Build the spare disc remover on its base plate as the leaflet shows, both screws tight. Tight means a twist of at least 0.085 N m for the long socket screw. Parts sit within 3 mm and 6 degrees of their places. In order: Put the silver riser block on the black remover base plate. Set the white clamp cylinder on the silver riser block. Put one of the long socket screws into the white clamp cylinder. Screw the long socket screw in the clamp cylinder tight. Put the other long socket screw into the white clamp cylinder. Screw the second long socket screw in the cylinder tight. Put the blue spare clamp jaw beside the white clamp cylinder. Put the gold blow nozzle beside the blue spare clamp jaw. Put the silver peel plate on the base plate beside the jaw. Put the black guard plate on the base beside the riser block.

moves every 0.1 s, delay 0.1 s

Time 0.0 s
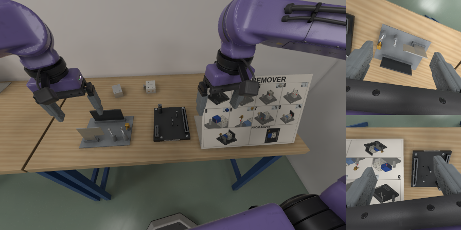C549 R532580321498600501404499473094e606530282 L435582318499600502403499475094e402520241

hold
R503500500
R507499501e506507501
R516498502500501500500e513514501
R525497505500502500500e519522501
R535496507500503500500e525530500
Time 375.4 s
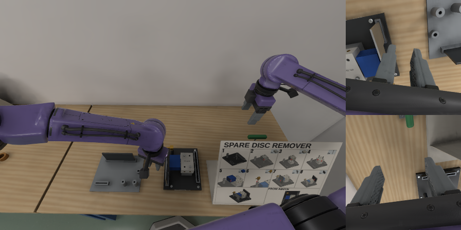C549 R579618347498600499501499400067e627568279 L480646307494600498410495543026e414553283

L474501511497522503500
L474500511497522503500
L474500512498522503500e486509496
L474499512498522503500e487509496
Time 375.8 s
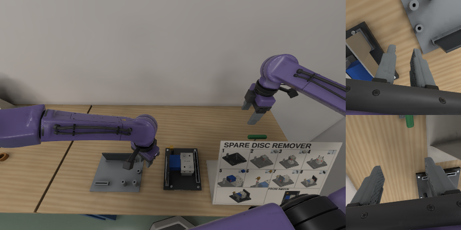C549 R579619347498600499501499400067e627568279 L471647311490599496424495565026e409556282

L474499511498522504500e486508495
L474498511497522504500
L475499511497522503500
L475499512497522503500
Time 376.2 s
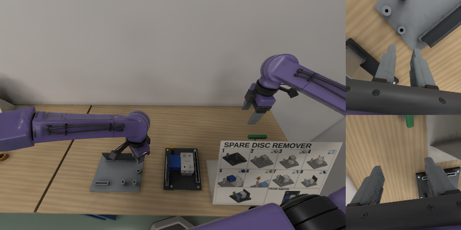C549 R579618347498600499501499400067e627568279 L463646315485599496444495582026e405558280

L474500512497522503500
L473499512497522503500e487508494
L472499512497522503500e486508493
L473498513498522503500e485508492
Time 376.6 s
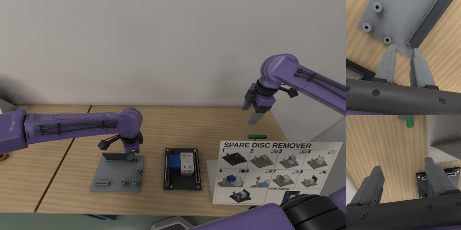C549 R579618347498600499501499400067e627568279 L454646319481598497467497594026e400561278

L473499513498522503500e488507493
L475499512498521504500e489508494
L478502511497520503500e491508495
L484506508498516503500
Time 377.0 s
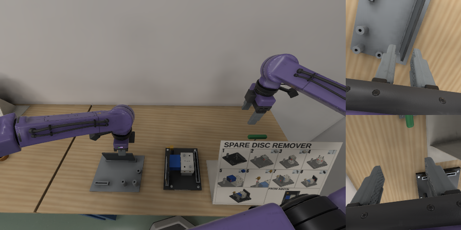C549 R579618347498600499501499400067e627568279 L445646323477597499492499600026e396563276

L489512505499510501500
L494515502500505501500
L497515501
hold
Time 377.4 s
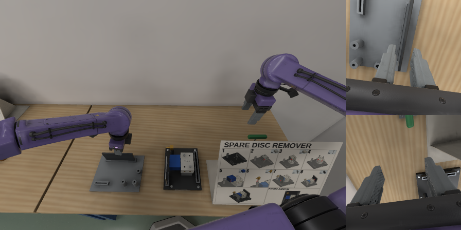C549 R579618347498600499501499400067e627568279 L442650325476597501502500600026e396566276

hold
L500501499
hold
hold
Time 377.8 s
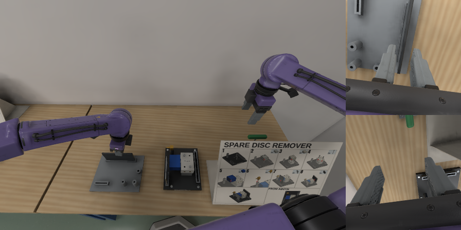C549 R579618347498600499501499400067e627568279 L442651325476597501502500600026e396566276

L500506501500500500496
L500513501
L500519501
L500520501e501513503
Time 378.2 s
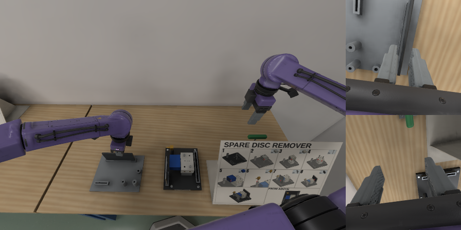C549 R579618347498600499501499400067e627568279 L442653325476597501501500600022e396567276

L500517500e500513502
L500514500
L500512499
L500512499
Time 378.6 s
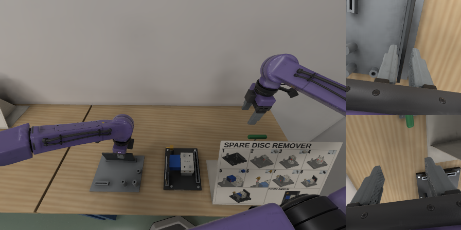C549 R579618347498600499501499400067e627568279 L442660325476597501501500600022e397572277

hold
hold
L500501500
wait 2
L500500500500500500478
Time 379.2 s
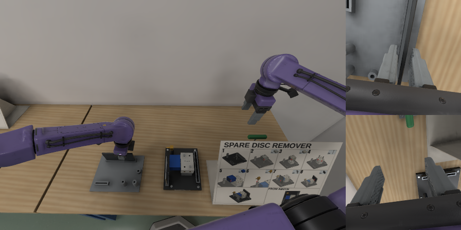C549 R579618347498600499501499400067e627568279 L442662325476597501502500600022e397573278

hold
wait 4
L500499500
L500497500
L501494500
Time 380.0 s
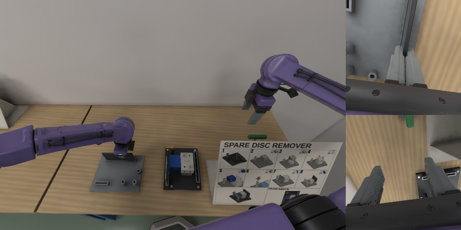C549 R579618347498600499501499400067e627568279 L442662325476597501502500600006e397573278

L501492500
L501491500
L500491500
L500491500
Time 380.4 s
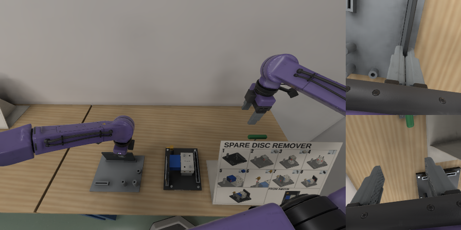C549 R579618347498600499501499400067e627568279 L443660325476597501502500600006e397572277

L500492500
L500492500
L499492500
L499493500
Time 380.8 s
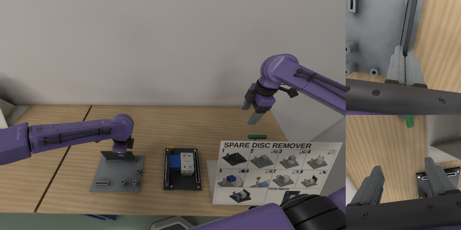C549 R579618347498600499501499400067e627568279 L443658325476597501502500600006e397570277

hold
hold
L500499500
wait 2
L500495500
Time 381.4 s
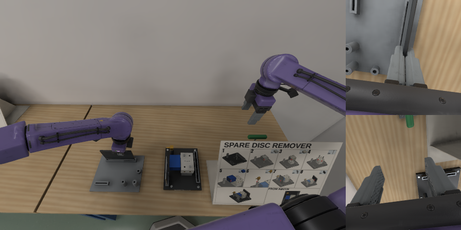C549 R579618347498600499501499400067e627568279 L442656325476597501502500600006e396569277

L499489500e497496497
L500479500e497492496
L500471499
L500461498
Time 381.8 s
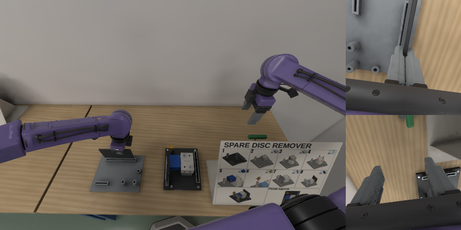C549 R579618347498600499501499400067e627568279 L442650325476597501502500600006e395567275

L499454498
L500454499e497477491
L501460499
L502471500
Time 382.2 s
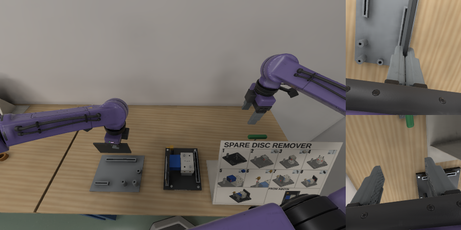C549 R579618347498600499501499400067e627568279 L442636325476597501502499600006e394559273

L501480501
hold
L500495500
hold
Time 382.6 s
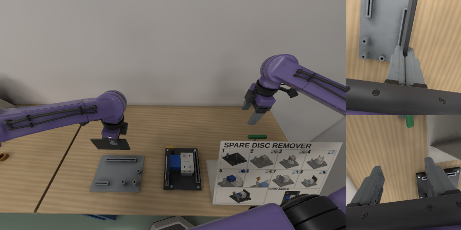C549 R579619347498600499501499400067e627568279 L443631325476597501502500600006e395556272

hold
L500499500 B500500495
B500500481
B500500463
R502500499 L502499500 B500500453
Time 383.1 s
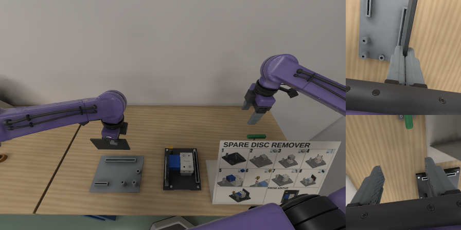C549 R579618347498600499501499400067e629568277 L443631325476597501502500600006e396556273

B500500457
R502500499 B500500474
hold
R496499500 L496500499
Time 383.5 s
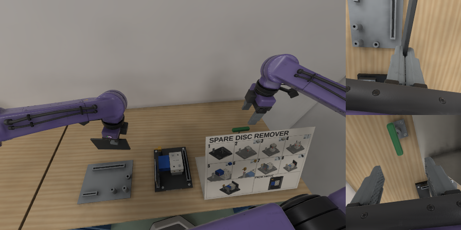C549 R579619347497600499501499400067e626569279 L442631325476597501502500600006e394556272

hold
hold
hold
hold
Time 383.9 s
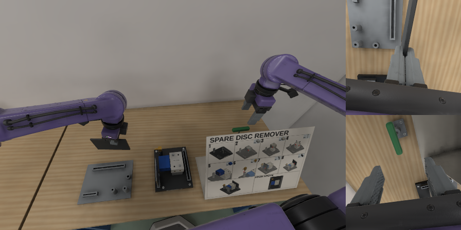C549 R579618347498600499501499400067e628568279 L443631325476597501502500600006e395556272

hold
hold
L502500499500498500500
L506499498500496500500
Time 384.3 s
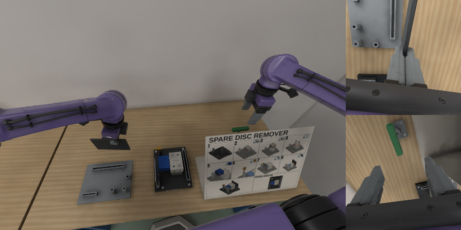C549 R579618347498600499501499400067e627568279 L443631325476597501502500600006e395556272

L512499498500492500500
L516498499500489500500
L521498499500485500500
L524498500500482500500
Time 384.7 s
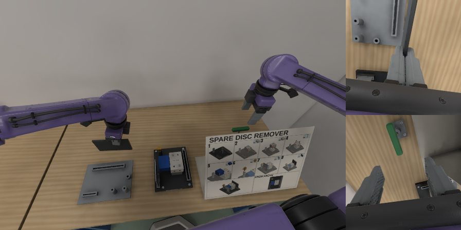C549 R579618347498600499501499400067e627568279 L446631324476597498492500600006e399554274

L527498499500479500500e525492514
L529498499500478500500e525494513
L530499499501478500500
L529500499501478500500
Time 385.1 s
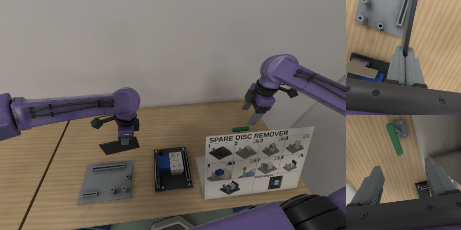C549 R579619347498600499501499400067e627568279 L455630324477597493468500595006e407552279

L529501499500478500500
L530500499500478500500
L530500499500478500500
L530499500500478500500e524498508
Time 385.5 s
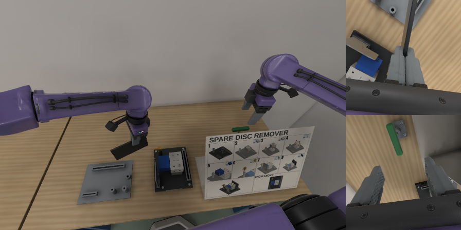C549 R579618347498600499501499400067e627568279 L464631324480597488447500585006e414550282

L529499498500478500500e522499507
L529499497500478500500e521499506
L530499497501478500500e522497505
L530500498500478500500
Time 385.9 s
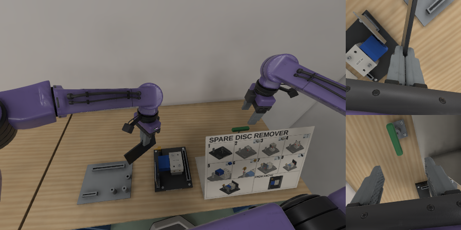C549 R579618347498600499501499400067e627568279 L475631323484597482425500566006e424549285

L531500499500478500500
L531501500500478500500
L531500500500478500500
L530499499501477500500
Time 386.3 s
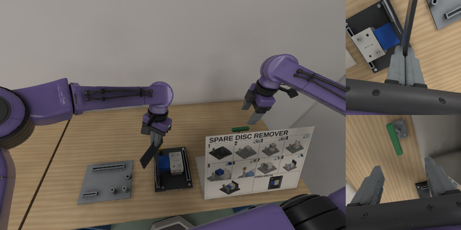C549 R579619347498600499501499400067e627568279 L486631323489597479410499544006e433548286

L530498498500477500500e518501502
L531498498501477500500
L532499499500478499500
L532499501500478499500
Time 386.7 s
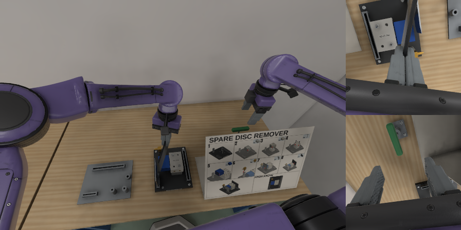C549 R579619347498600499501499400067e627568279 L496631323495597477402499518006e440548287

L531499501500478499500
L531499501500480500500
L530500501500485500500
L529500503
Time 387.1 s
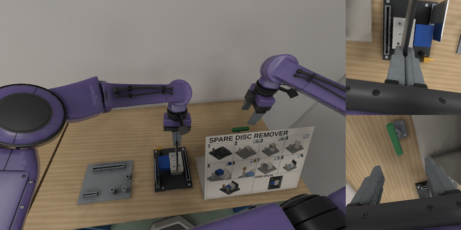C549 R579619347498600499501499400067e627568279 L506631323500597476400499496006e445548287

L524501503
L518500503
hold
hold
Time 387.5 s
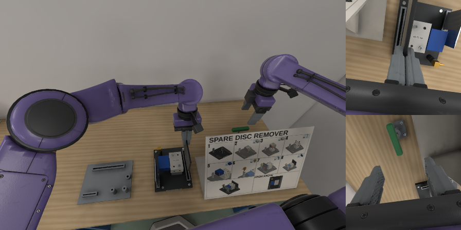C549 R579619347498600499501499400067e627568279 L514631324502597476401499489006e452551287

L500499499
hold
hold
L500504499e497505502
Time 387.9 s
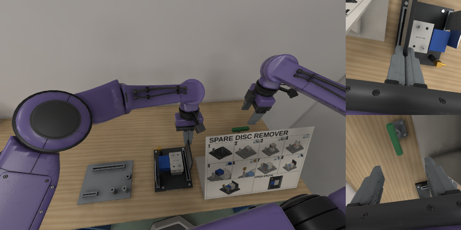C549 R579619347498600499501499400067e627568279 L515631324502597477401499489006e453551287

L500508499
L499515498500499500500
L500519498
L500523498
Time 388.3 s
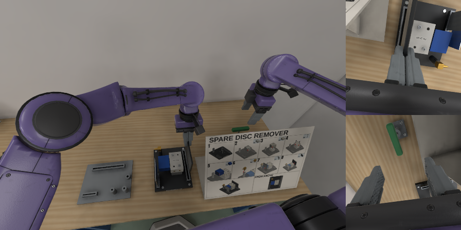C549 R579618347498600499501499400067e627568279 L515634324502597477401499488006e453553288

L500523499e499515505
L499524499e496519507
L499524499e495520507
L499524499
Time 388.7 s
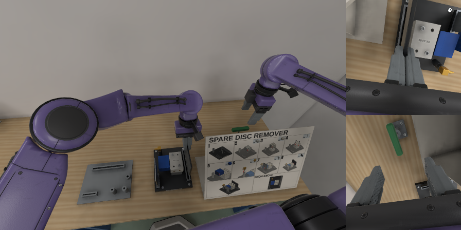C549 R579619347498600499501499400067e627568279 L515644323502597477401499488006e452559290

L499523500
L500520499
L501515500e499513502
L501508499
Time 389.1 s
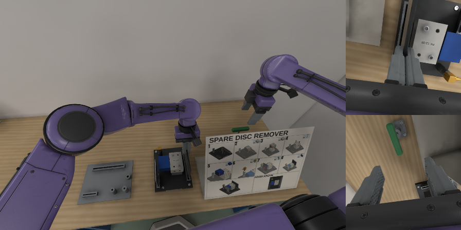C549 R579619347498600499501499400067e627568279 L515651323502597477401499488006e453564291

L500503500
hold
hold
hold
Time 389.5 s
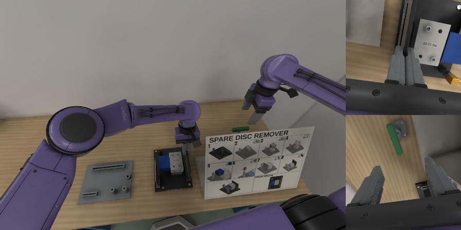C549 R579618347498600499501499400067e627568279 L515652323502597477401499488006e453565291

L500501499
L501503499
L500504499
L500504500
L500503500
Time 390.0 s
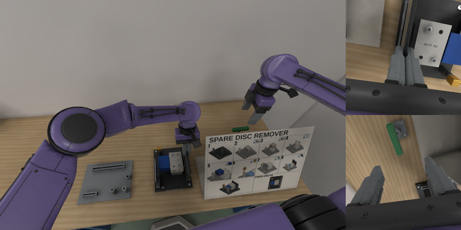C549 R579618347498600499501499400067e627568279 L516653323502597477401499488006e453566291

L501504500
hold
hold
hold
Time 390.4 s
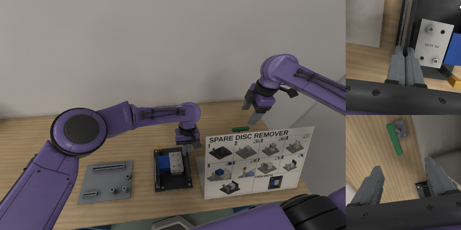C549 R579618347498600499501499400067e627568279 L516654323502597477401499488006e453567291

hold
L500500500
L500500501
L500501501499500500500
L500501501
hold
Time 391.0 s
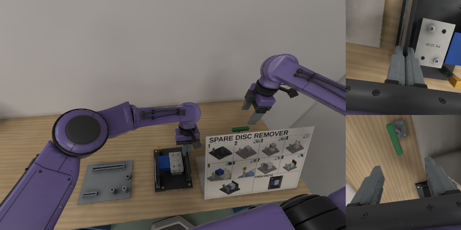C549 R579618347498600499501499400067e627568279 L516655324502597476401499488006e454568291

L500501500e498505501
L500501500e496506501
L499502500e496508502
Le495506501
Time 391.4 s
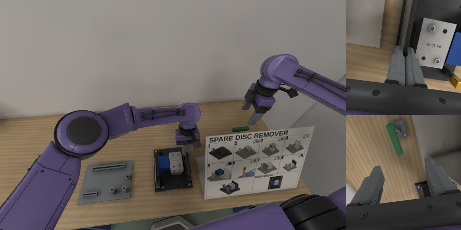C549 R579618347498600499501499400067e627568279 L516656324502597476401499488006e453569292

L500502500
hold
L500501500
L499501499
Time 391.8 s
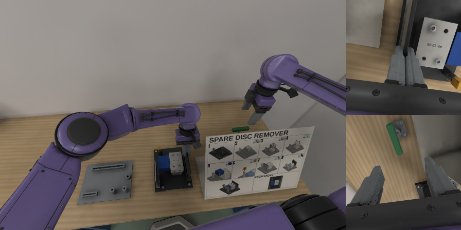C549 R579618347498600499501499400067e627568279 L516656324502597476401499488006e453571292

L499501499
L499502499
hold
L500502500
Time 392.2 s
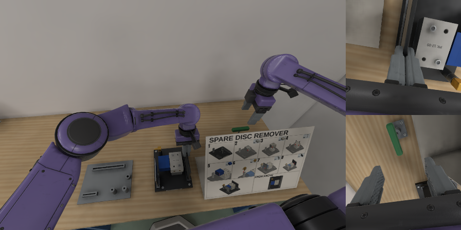C549 R579618347498600499501499400067e627568279 L516657324502597476401499488006e453571292

L500501500
L500501500
hold
L500501500
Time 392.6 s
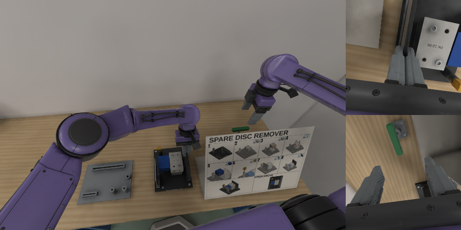C549 R579618347498600499501499400067e627568279 L516658324502597476401499488006e453571292

hold
L500501500
L500501500
hold
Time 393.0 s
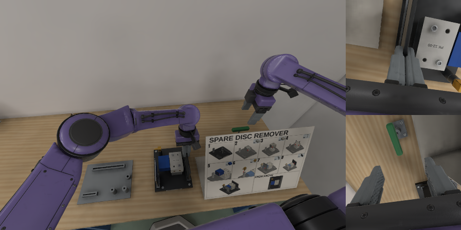C549 R579618347498600499501499400067e627568279 L516658324502597476401499488006e453572292

L499501500
L499501499
L500502499
L500502499
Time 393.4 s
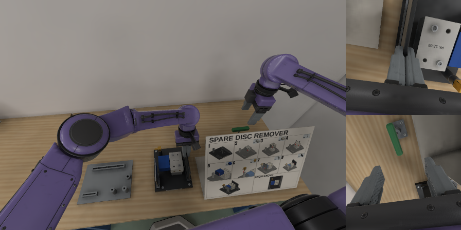C549 R579618347498600499501499400067e627568279 L516659324502597476401499488006e453572292

L500502500
hold
L500501500
L500501500
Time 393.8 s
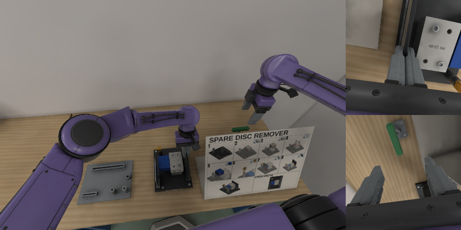C549 R579618347498600499501499400067e627568279 L516659324502597476401499488006e453573292

hold
L500501500
L500501500
hold
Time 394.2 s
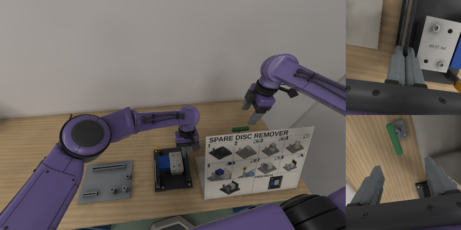C549 R579618347498600499501499400067e627568279 L516660324502597476401499488006e453573292

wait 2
L499501500
L499504500
L499506500
L500507500
L500507500500500500500
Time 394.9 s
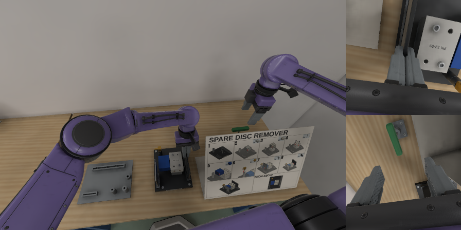C549 R579618348498600499501499400067e627568279 L516660324502597476401500488006e453573292

hold
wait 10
L500503500
L499504500
hold
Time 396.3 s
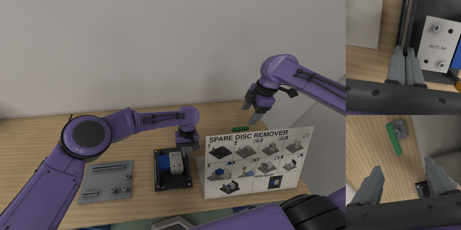C549 R579618348498600499501499400067e627568279 L516660324502597476401500488006e454573292

L499503500
L499502500
hold
hold
hold
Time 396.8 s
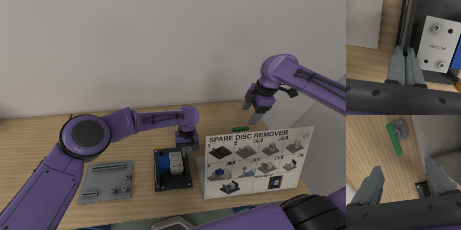C549 R579618347498600499501499400067e627568279 L516660324503597476401500488006e453573292

L500499500
hold
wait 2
L500500500500500500514
L500500500500500500509
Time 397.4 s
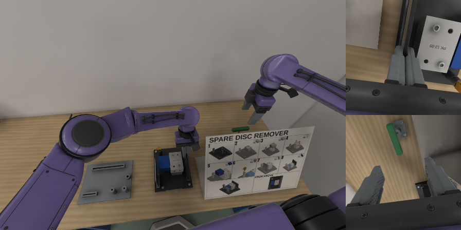C549 R579618347498600499501499400067e627568279 L516660324502597476401499488006e453573292

hold
hold
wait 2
L499498500
L499495500
